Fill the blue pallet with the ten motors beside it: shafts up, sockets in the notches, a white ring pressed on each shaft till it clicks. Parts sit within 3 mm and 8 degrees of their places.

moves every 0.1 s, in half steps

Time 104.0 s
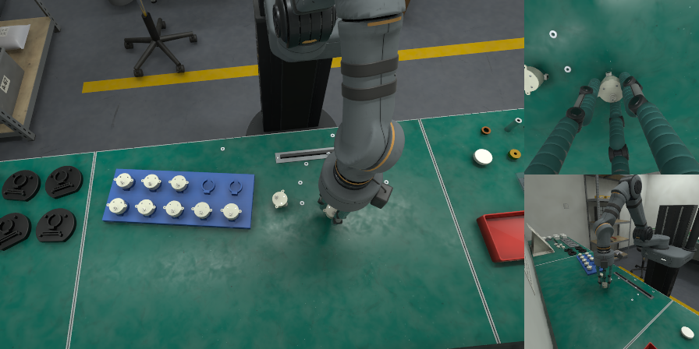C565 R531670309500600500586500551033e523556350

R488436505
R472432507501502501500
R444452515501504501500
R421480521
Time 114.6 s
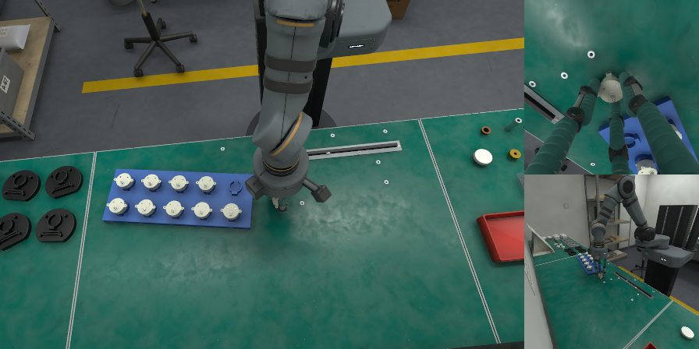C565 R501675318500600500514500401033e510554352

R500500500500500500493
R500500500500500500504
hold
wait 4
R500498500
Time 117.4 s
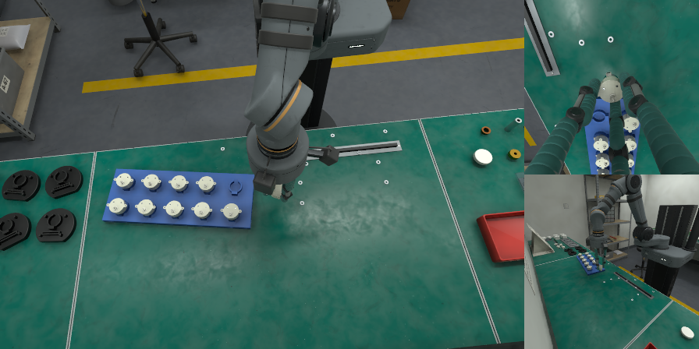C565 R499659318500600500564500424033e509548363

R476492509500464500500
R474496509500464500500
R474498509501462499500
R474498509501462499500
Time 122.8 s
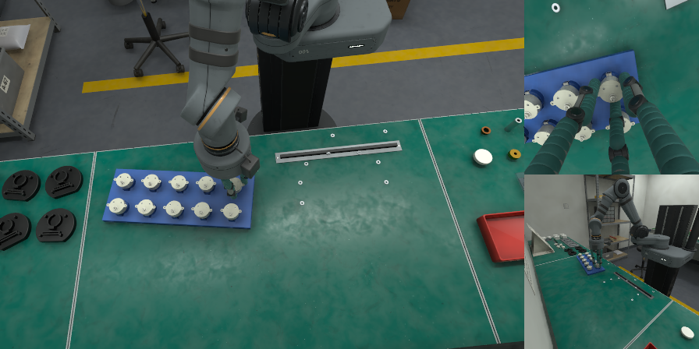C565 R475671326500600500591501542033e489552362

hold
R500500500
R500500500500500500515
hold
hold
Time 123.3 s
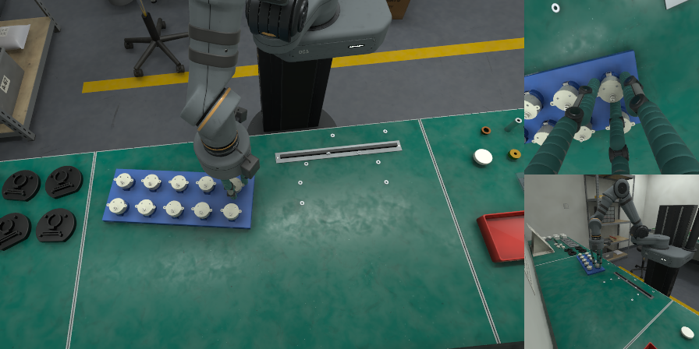C565 R475671326500600500591500542035e489552362

hold
hold
hold
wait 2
R500496500
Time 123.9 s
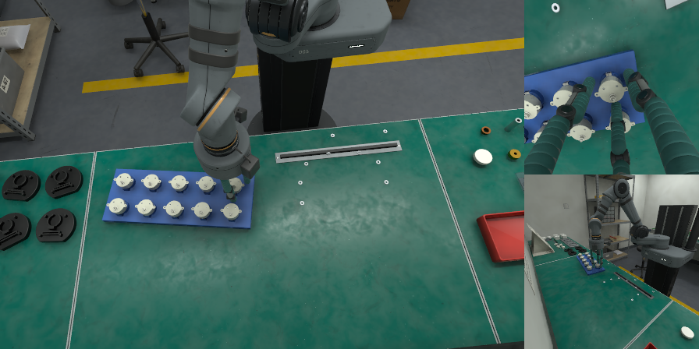C565 R475671326500600500591500542048e489552362

R500492500
R500486500
R500478500
R503468500500502500500
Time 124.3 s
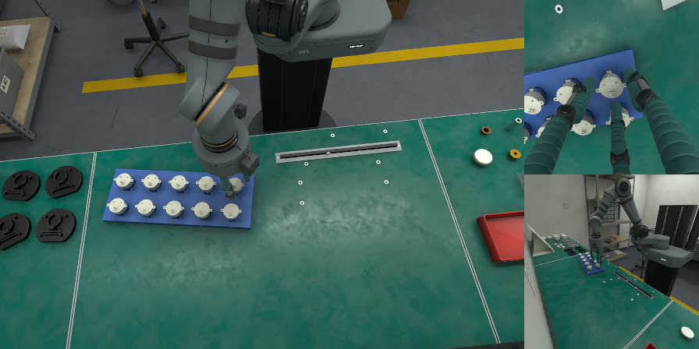C565 R475667326500600500591500542048e489551364

R510462498500506500500
R529468494501514499500
R549480490501522499472e527494505
R563492483501528501500
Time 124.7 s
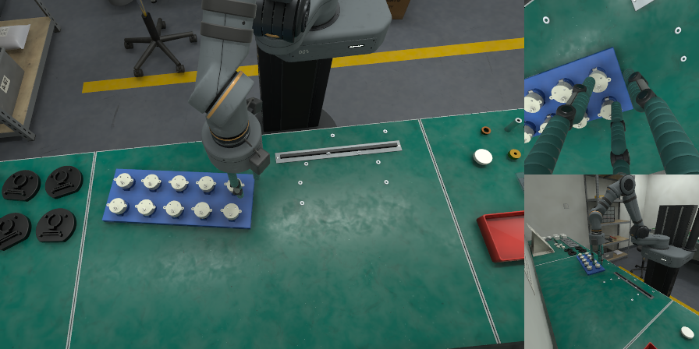C565 R483662324500600500595500531047e494549367

R567500484500530500500
R570504484500532500500
R567506484500532500500
R564506485500534500500
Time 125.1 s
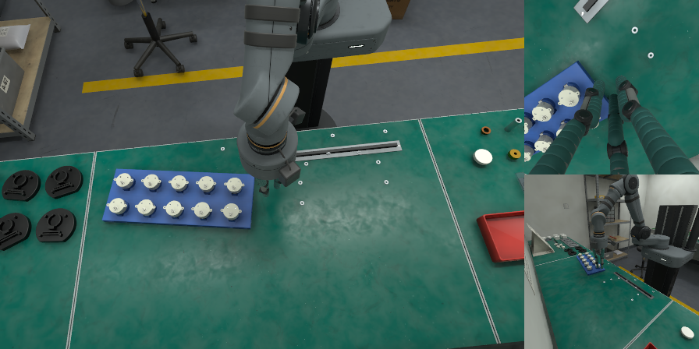C565 R497662321499600500600501507020e503548364

R563506486500536497500
R564506485499536499500
R564510485500534500500
R554526487500532500500
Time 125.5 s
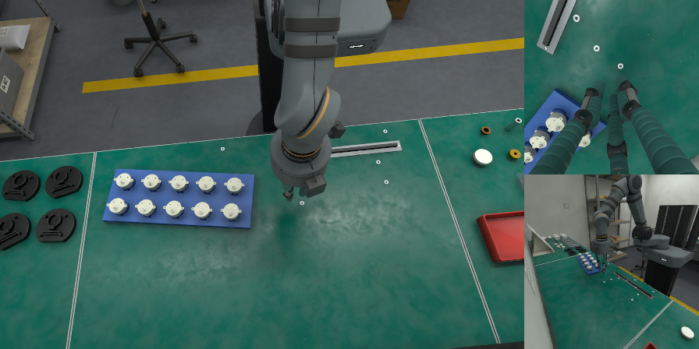C565 R509664318500600500599500484020e512549361

R538542491500532500500
R518546497499530499500
R508544499499528499500
R501536501499524499500
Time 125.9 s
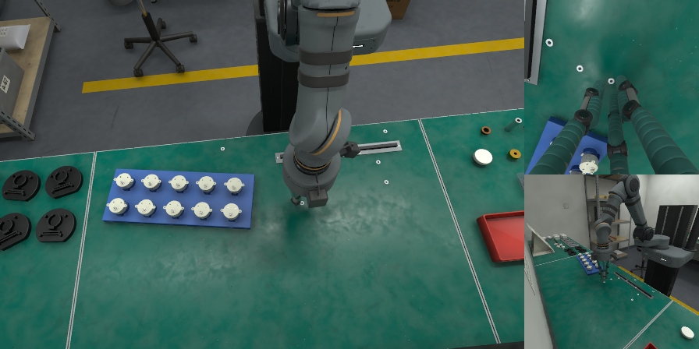C565 R515674317500600500592500460020e515553353

R500530500500518500500
R499520501
R500510500
R499504501
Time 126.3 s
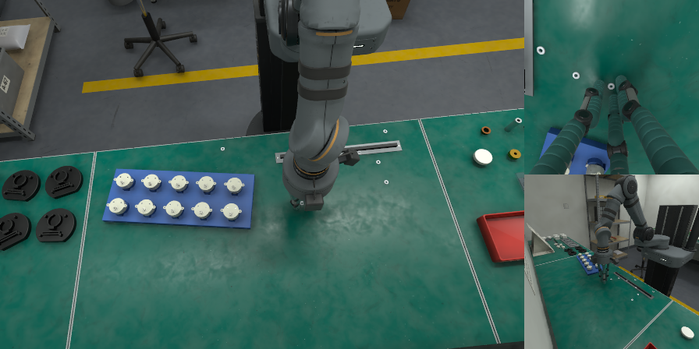C565 R515678317500600501589500455020e516555350

R500502500
hold
hold
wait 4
R500500500500502500500
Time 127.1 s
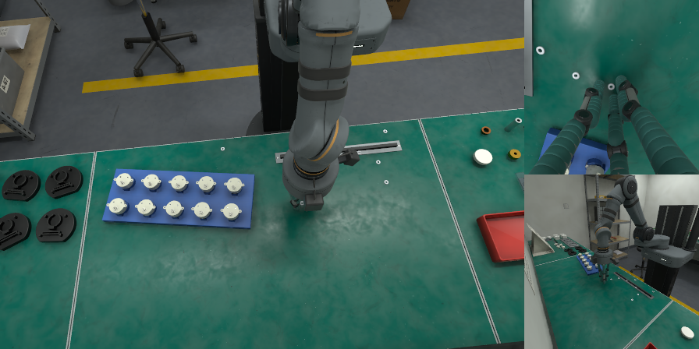C565 R515678317500600500589500455020e516555350

hold
R500502500
R499506501500500500495
R499508501
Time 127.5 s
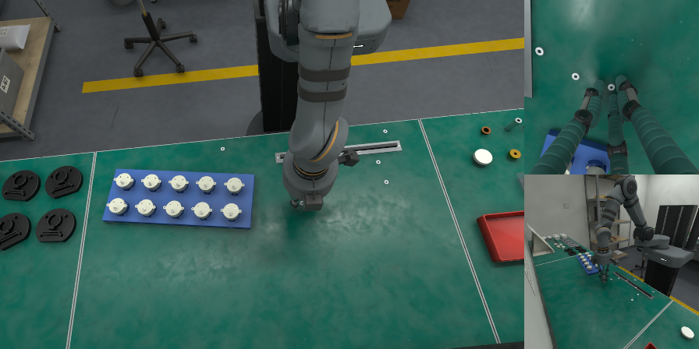C565 R515679317500600500589500454019e516555349

R499506501
R500504500
hold
hold
R500502500500500500492
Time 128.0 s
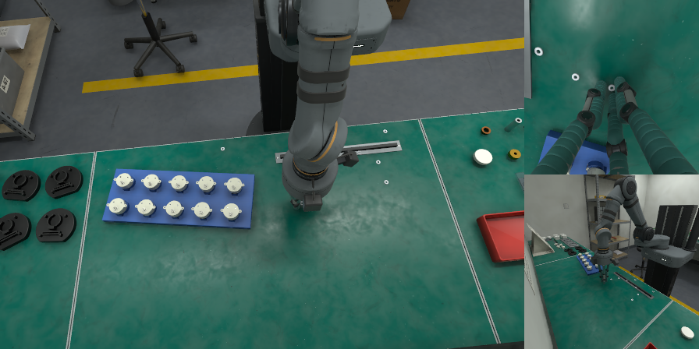C565 R515679317500600500589500454015e515556349

hold
hold
hold
hold
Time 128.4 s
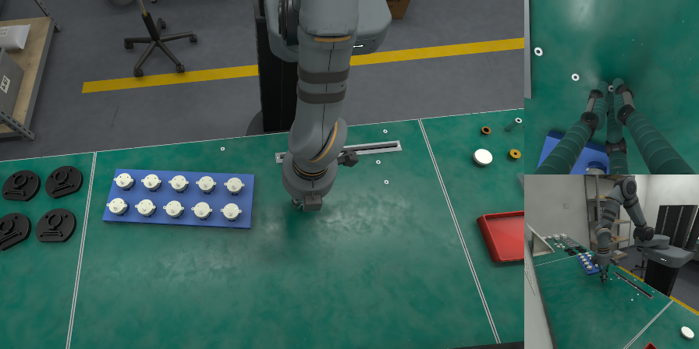C565 R515679317500600500589500454009e515556349

R500500500500500500497
hold
hold
R500492500
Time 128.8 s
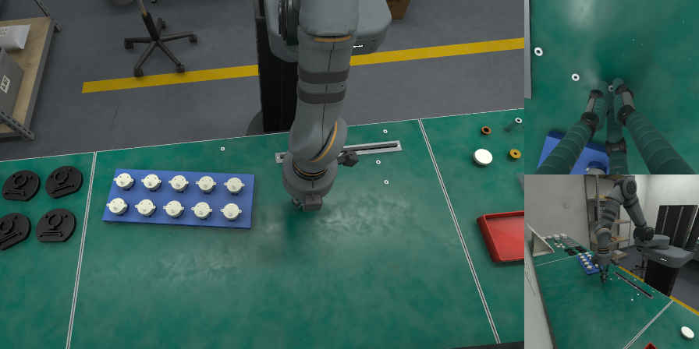C565 R515679318500600500589500454009e515556349

R500482500
R500464500
R497448497
R481436494
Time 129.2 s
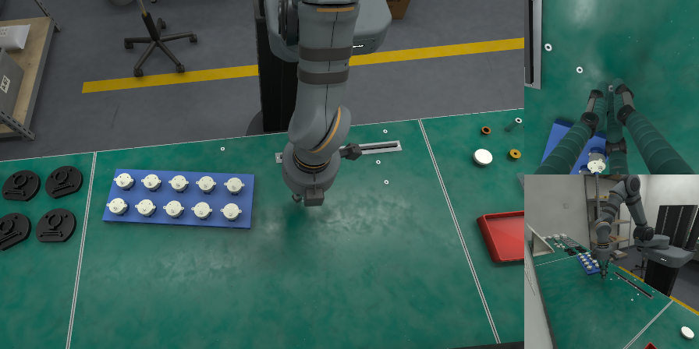C565 R514670317500600500589500454009e515552354

R463436491
R437454487
R415476481
R404490479
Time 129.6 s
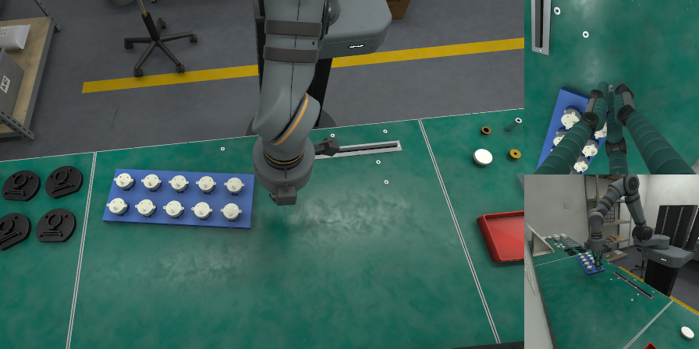C565 R500662314500600500589500454009e508550359

R405496478
R408500477
R411502477
R424506481
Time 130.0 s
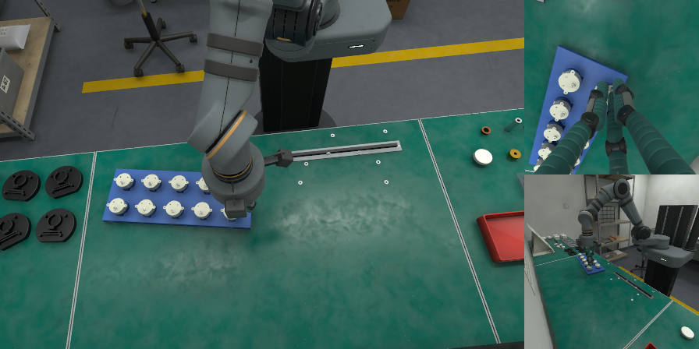C565 R480662309500600501589500454009e496554355

R444510485
R467514492
R486514498
R496508499
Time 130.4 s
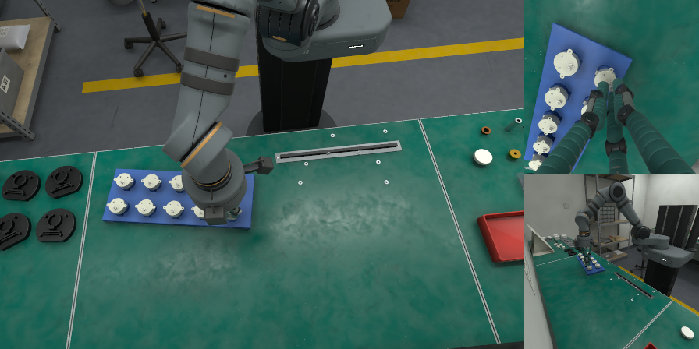C565 R474664308500600501589500454009e491557353

hold
hold
hold
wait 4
R500504503
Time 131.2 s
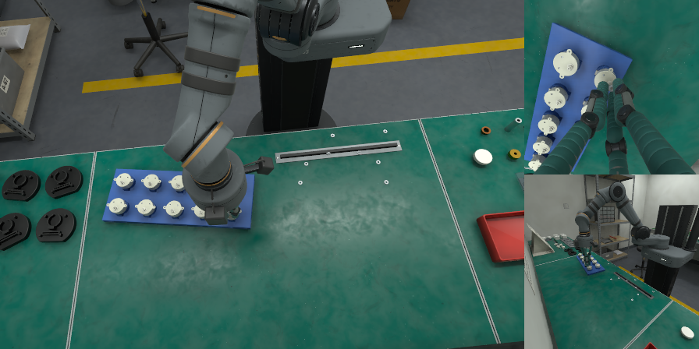C565 R474665307500600500589500454009e491557353

R499506504
R499506504
R499506501
hold
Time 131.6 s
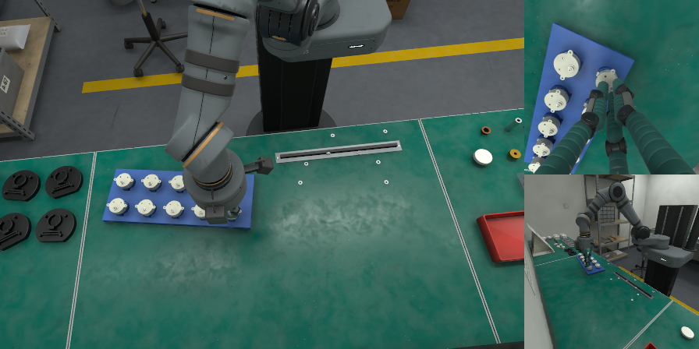C565 R474666308500600500589500454009e491557352

hold
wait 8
R500502500
R500504500
R500504500
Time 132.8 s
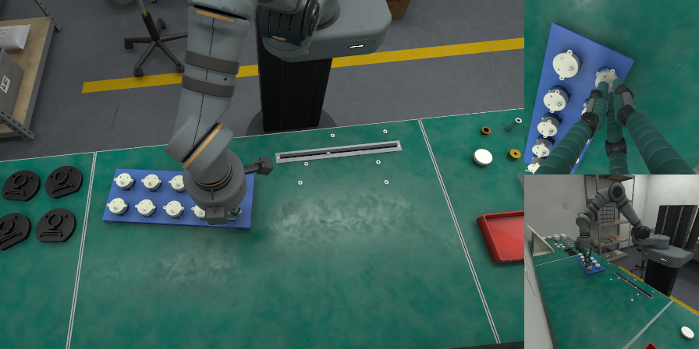C565 R474666308500600500589500454009e491558352

R500504500
hold
R500504500
hold
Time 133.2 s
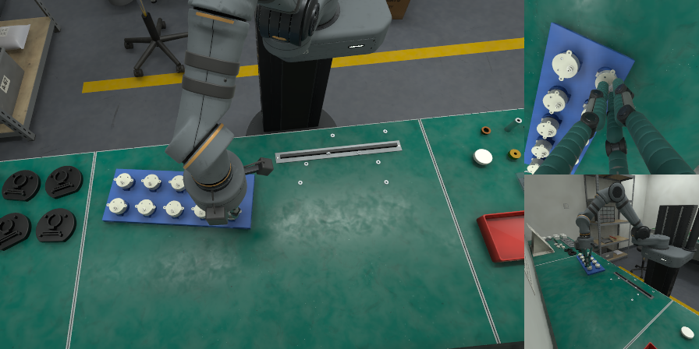C565 R474667308500600500589500454009e491558352

hold
hold
hold
hold
hold
hold
R500504500
R500506500
R500508500
R500510500
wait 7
R500506500
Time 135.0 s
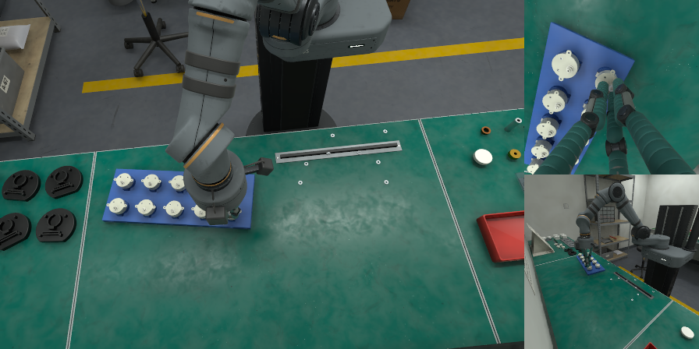C565 R474667308500600500589500454009e491558352

R500502500
R500498500
R500496500
hold
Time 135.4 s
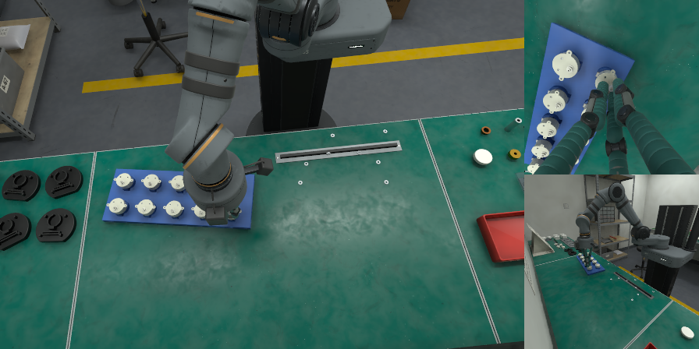C565 R474666308500600500589500454009e491558352

hold
hold
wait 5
R500504500
R500506500
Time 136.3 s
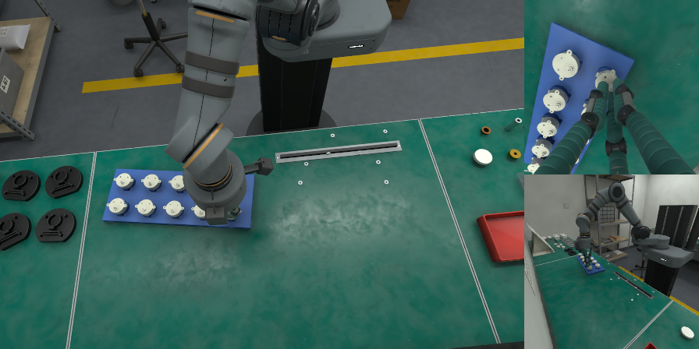C565 R474667308500600500589500454009e491558352

hold
hold
R500502500500500500511
hold
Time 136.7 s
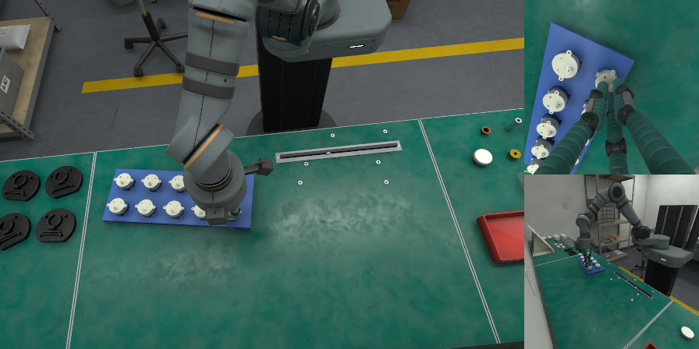C565 R474667308500600500589500454010e491558352

hold
hold
R500500500
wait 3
R500494500
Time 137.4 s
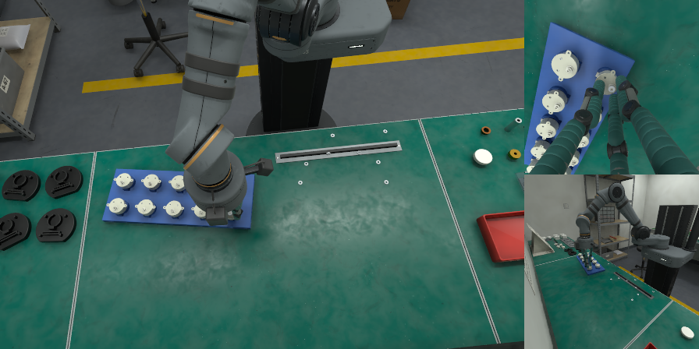C565 R474667308500600500589500454020e491558352

R501486501
R512478508
R528478517
R551486527
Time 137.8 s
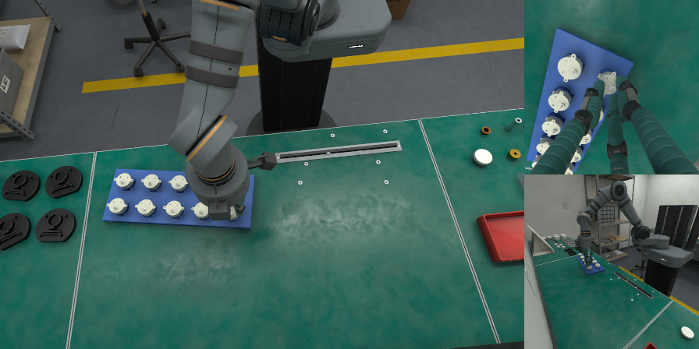C565 R476663310500600500589500454020e493555355

R567494535
R578500542
R579502546
R581502547
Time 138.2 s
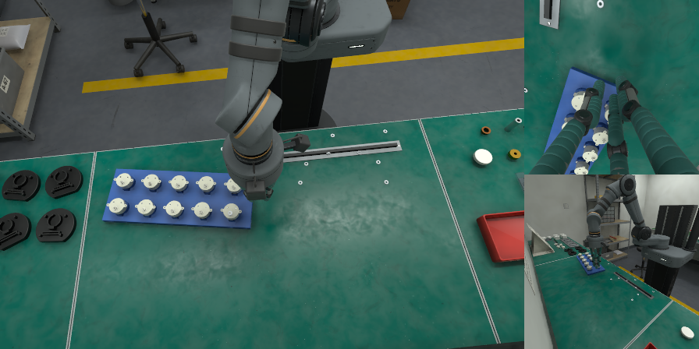C565 R492663318500600500589500454020e503550361

R584502547
R584502544
R579508543
R560530532
